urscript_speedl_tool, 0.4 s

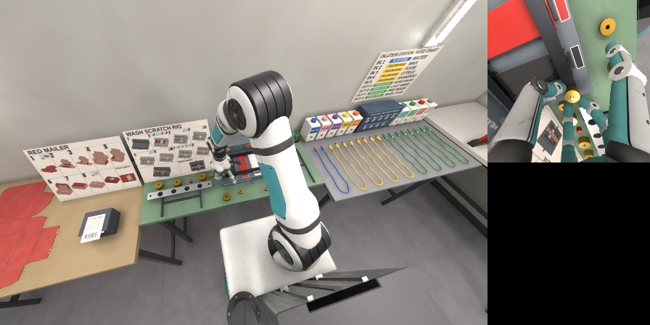R -113 763 469, -1 100 1, -87 0 -49, 26, tips 0 -21 146, 89 -29 145, 14 19 147, -12 15 145, -93 -30 144. Base. Head -14 54. Camera 837, 0 82 58, 100 0 0

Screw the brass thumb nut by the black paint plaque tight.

speedl(in_tool([0.000, -0.001, -0.001, 0.00, -0.01, 1.67]), a=5)
rq_move(243)
set_thumb([0.000, 0.004, -0.001])
set_index([0.000, 0.000, 0.000])
set_middle([-0.005, -0.002, -0.004])
set_ring([-0.004, 0.000, 0.001])
set_little([0.000, 0.000, 0.000])
set_base([0.001, 0.000, -0.002])
set_head([0.00, 0.00])
